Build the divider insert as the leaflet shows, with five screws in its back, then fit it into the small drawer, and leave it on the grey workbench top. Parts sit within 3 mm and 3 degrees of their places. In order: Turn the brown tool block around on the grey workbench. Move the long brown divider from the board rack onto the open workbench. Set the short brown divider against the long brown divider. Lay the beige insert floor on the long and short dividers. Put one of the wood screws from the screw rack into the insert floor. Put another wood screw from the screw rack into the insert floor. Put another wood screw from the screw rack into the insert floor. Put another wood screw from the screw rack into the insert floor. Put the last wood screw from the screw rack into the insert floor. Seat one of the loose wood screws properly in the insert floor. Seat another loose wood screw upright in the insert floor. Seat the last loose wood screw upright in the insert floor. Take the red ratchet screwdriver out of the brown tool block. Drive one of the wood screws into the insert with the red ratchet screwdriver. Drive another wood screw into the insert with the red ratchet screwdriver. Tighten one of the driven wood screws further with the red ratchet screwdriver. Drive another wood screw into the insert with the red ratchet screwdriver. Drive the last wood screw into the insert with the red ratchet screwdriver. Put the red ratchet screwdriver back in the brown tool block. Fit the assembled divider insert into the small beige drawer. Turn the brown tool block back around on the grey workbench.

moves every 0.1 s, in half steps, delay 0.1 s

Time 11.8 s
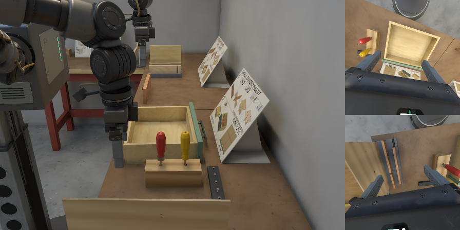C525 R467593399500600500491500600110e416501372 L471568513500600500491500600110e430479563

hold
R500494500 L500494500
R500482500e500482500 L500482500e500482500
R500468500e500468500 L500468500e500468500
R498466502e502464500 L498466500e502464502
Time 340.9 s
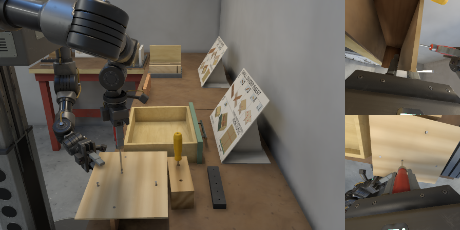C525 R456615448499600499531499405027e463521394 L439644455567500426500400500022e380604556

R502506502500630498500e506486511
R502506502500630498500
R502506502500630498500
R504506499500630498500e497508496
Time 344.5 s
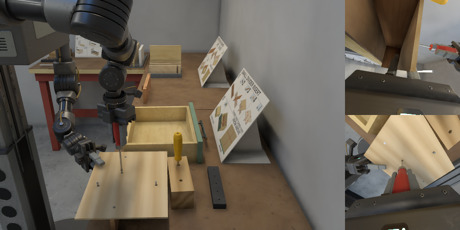C525 R456615448500600499592500460027e465514397 L439644455567500426500400500022e380604556

R506506499500366498500e502496502
R506504499500366498500
R506506499500368498500
R506508499500368498500e503496504
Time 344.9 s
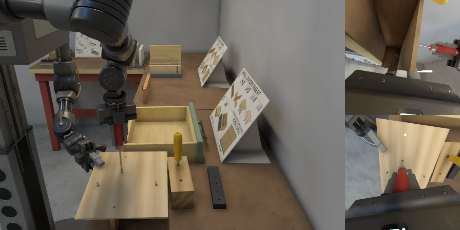C525 R456615448500600499589500546027e465512398 L439644456567500426500400500022e380604556

R506508499500366498500e505492505
R504508499500382498500
R504508499500466498500
R504510499500558498500
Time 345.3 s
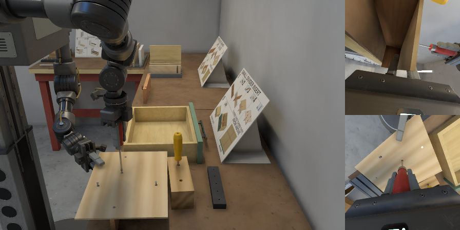C525 R456615448500600500529500596027e465510398 L438644456567500426500400500022e380605556

R502510498500614498500
R502510498500626498500e498516498
R502510498500630498500e498514500
R502510498500630498500e498514500
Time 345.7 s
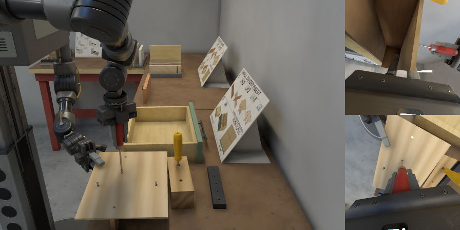C525 R456615448500600500585500552027e465512398 L439644456567500426500400500022e380604556

R502510500499632496500e500514502
R500510500499632496500e500516500
R502510500499630496500e500516498
R502510500500632498500e498516500
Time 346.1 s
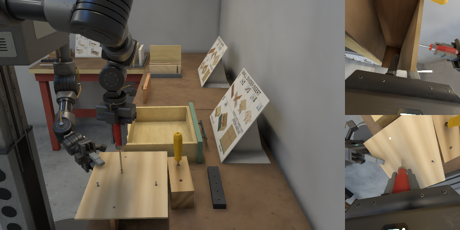C525 R456615448500600499590500455027e465514397 L438644456567500426500400500022e380604556

R502510500500632498500e500512498
R500510500500632498500e498516498
R500510500500630498500e497516496
R500510500500630498500e497516496
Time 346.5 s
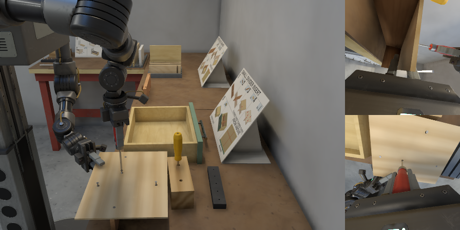C525 R456615448499600499531499405027e465515397 L439644456567500426500400500022e380604556

R502510500500630498500e498514498
R502510500500632498500e498514498
R502510502500632498500
R502510502500632498500
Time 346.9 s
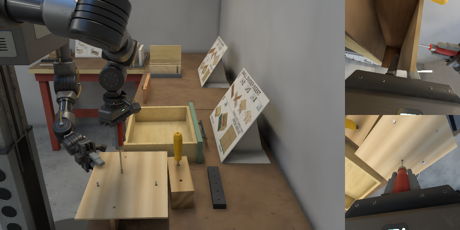C525 R456615448500600500446499416027e464516396 L439644456567500426500400500022e380604556

R504510499500632500500
R504510499502632500500e495512493
R504510499502632500500
R504510499500630498500
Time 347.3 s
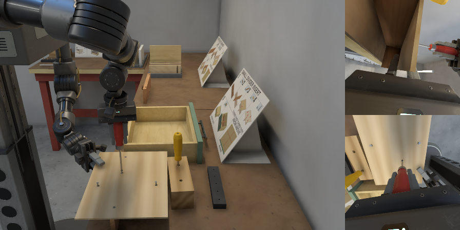C525 R456615448499600500401499489027e464518395 L439644455567500426500400500022e380604556

R504510499500632498500
R504510499500632498500e497514492
R504510499502632498500e495514495
R504510499502614498500e497508494
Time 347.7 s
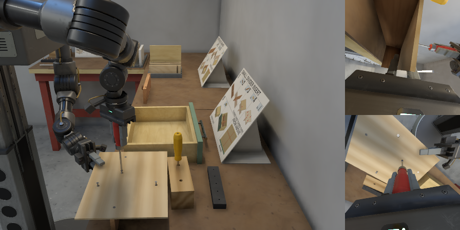C525 R456615448500600500430500571027e463520395 L439644456567500426500400500022e380604556

R502508500502530500500
R502508502502440500500
R500506502502384500500
R500506502500370500500
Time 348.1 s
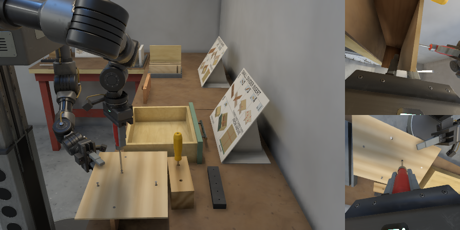C525 R456615448500600500434500575027e463520394 L439644455567500426500400500022e380604556

R500506500500366500500e503498508
R500506500502366500500
R500506498502366500500e502490502
R500506498500366500500
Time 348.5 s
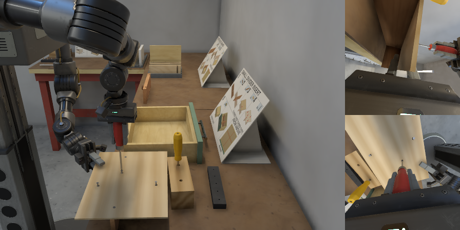C525 R456615448499600500400499496027e463519395 L439644456567500426500400500022e380604556

R500506498500366498500
R500506498500366498500
R500506498500366500500e503496510
R502506498500368500500
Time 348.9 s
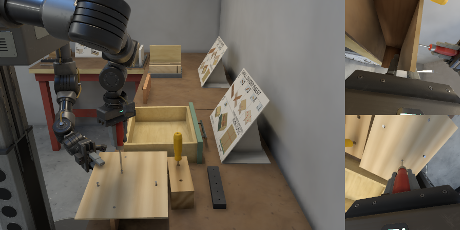C525 R456615448499600500441499419027e464517396 L439644456567500426500400500022e380604556

R502506498500366500500
R502506498500366498500e503496506
R502506498500366498500
R504506497500368498500
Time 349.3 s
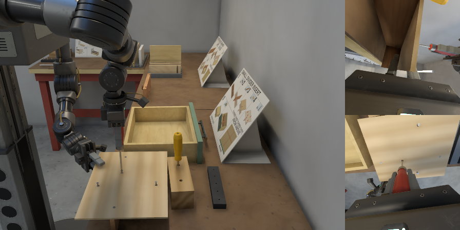C525 R456615448499600499526499403027e464516397 L439644455567500426500400500022e380604556

R506506497500366500500e501498504
R506506497500366500500
R506506497500368498500e502494502
R506508499500366498500
